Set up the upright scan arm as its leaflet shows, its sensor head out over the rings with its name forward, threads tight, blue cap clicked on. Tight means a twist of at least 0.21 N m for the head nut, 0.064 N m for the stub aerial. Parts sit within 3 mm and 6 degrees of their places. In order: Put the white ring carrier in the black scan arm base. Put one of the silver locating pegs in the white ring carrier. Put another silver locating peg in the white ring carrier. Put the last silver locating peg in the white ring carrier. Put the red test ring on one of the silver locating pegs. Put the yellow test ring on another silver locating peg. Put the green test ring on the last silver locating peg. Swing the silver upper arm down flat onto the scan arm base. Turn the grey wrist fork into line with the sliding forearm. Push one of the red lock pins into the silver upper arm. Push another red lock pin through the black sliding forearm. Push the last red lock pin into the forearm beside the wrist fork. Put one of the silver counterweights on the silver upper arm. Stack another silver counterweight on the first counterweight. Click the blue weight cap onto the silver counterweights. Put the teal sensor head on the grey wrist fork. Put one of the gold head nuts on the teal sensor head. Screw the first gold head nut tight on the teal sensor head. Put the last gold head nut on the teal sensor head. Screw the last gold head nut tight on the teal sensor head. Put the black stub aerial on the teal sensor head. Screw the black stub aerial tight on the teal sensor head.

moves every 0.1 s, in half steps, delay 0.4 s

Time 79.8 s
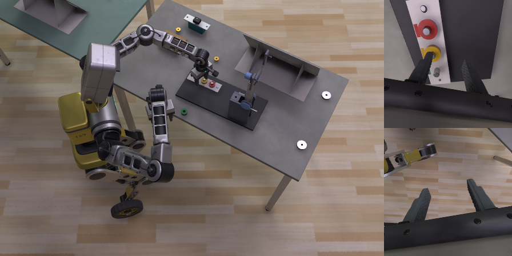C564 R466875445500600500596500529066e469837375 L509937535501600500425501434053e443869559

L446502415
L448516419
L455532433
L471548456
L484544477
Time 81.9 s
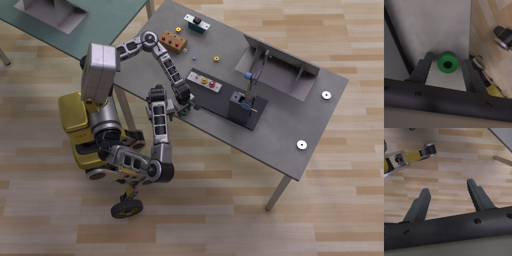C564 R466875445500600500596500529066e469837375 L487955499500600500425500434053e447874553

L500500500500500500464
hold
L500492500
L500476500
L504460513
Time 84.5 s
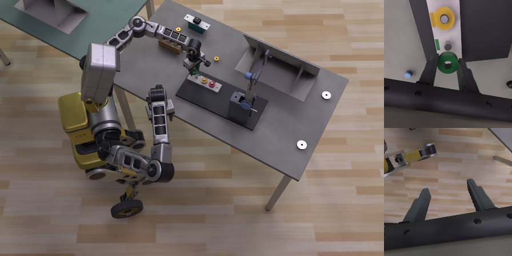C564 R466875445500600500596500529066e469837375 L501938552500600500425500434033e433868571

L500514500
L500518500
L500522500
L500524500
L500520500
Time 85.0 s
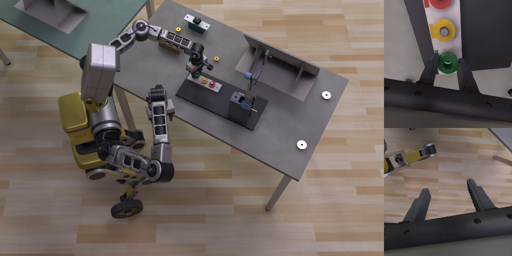C564 R466875445500600500596500529066e469837375 L504942550500600500425500434033e436871567

L500512500
hold
hold
R500506504503508514492 L500500500500500500514
R500510509505516529500 L500498500
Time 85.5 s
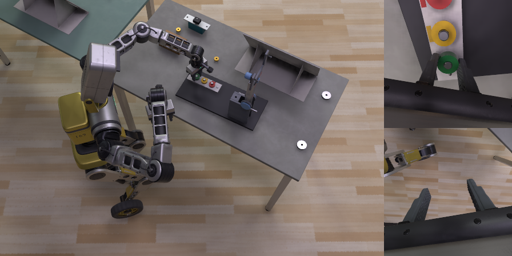C564 R466875445500600500596500529066e469837375 L504948550500600500425500434033e437873567

R501512511505520533500 L500482500
R500510509505520533500 L496462502
R498508510505520533500 L479438511e478458522
R501508511505520533500 L459422521500498500500
R502506513505520533500 L440418528500496500500
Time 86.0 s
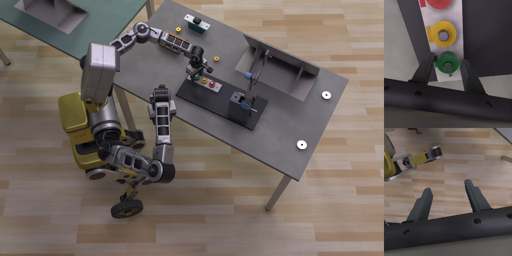C564 R466876446490599502597510523058e470839375 L504948550500600500425500434047e437874567

R502506513505520533500 L428422531498496501500
R504504512505520533500 L426424535498496501500
R505504511504520534500 L424424536499496503500
R506502513503518532500 L422426537501496502500
R507502514503518532500 L420428537501496502500
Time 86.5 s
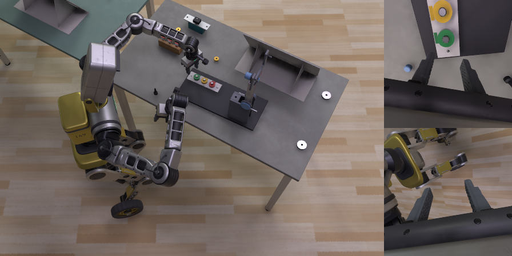C564 R466878449461591511592539507058e473845374 L496932553501600501426501433047e428864574

R510500515504520534500e504516500 L419428538498496501500
R512500514504520534500 L419428536498496501500
R513498513504518534500 L419430536501496502500
R513498513504518534500 L420430537501496502500
R516498514504520534500 L429438533499496503500
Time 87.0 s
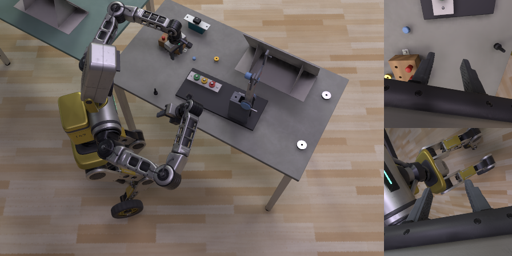C564 R467879452438575523576565493058e475852374 L476912563501600500428501430047e407857585

R519496515504520534500 L442450527499496503500
R523496515504518534500 L468472516
R526496516504518534500
R528496515504520534500 L498500501
R530494514504520534500
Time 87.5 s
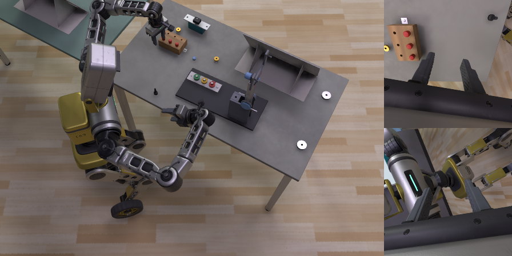C564 R471879456423551538549586484058e477857373 L455894572501600500431501428047e387858590

R532494515505520533500 L500500500
R535494516505520533500
R537494515505518533500e505516506
R538492514505518533500
R543494514504520531500
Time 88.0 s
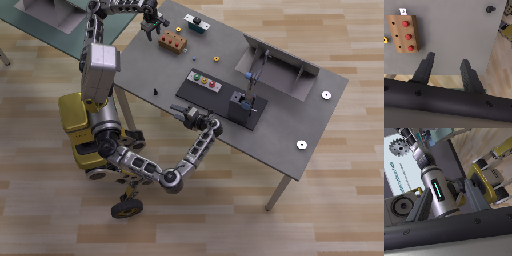C564 R478877460419524553516597480058e478864374 L450890574500600500432500427047e384858590

R546496513504520534500
R549494513504520534500
R552494514505520533500
R554496513507520532500
R555498511505520533500
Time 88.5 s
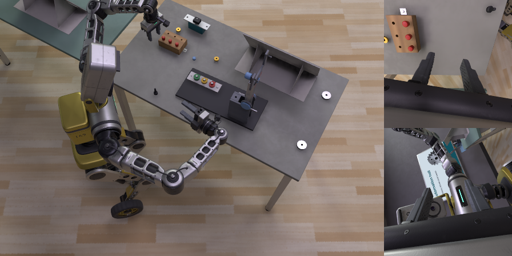C564 R488876464426498568483597485058e479869375 L451890574500600500432500427047e384858590

R558498509505522533500
R561498510505522533500
R563500509505520533500e502516508
R564500508505520533500e502512508
R564502508507522532500e502518508
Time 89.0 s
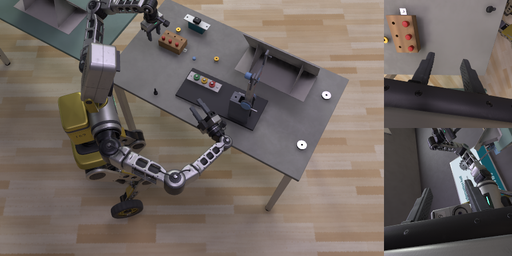C564 R502874468444474579452587495058e480876377 L451890574500600500432500427047e384858590

R566506507505522533500e502520508
R568506506505520533500e504516512
R568506506505520533500
R569510508505520533500
R569510508505520533500
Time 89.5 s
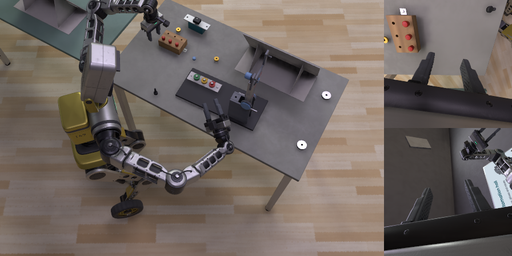C564 R519874470471457585428569511058e481881379 L451890574500600500432500427047e384858590

R567512509504520534500
R565514510504520536500
R563516511504518536500
R563518513502518535500
R559520515502516535500e504502516
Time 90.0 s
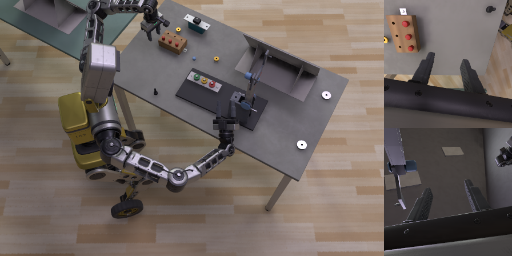C564 R538877472502448586414543528058e482885383 L451890574500600500432500427047e384858590

R553520516501514533500
R532512511500510522500
hold
R500500500
hold
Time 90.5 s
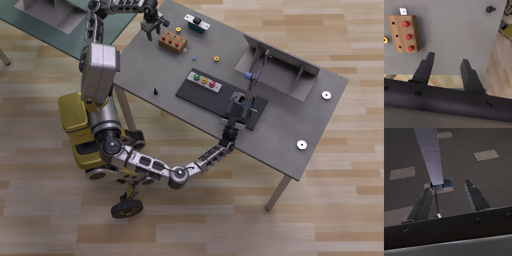C564 R554881476532452582411513543058e483888387 L451890574500600500432500427047e384858590

R502498504
R513490518499500503500
R526482534501502506500
R531474549501502506500
R530472552501502506500
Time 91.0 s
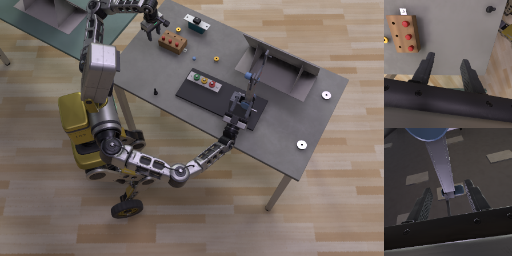C564 R559883477540456580412504547058e483889388 L451890574500600500432500427047e384858590

R527476545
R520484530
R510492515
R503496505
hold
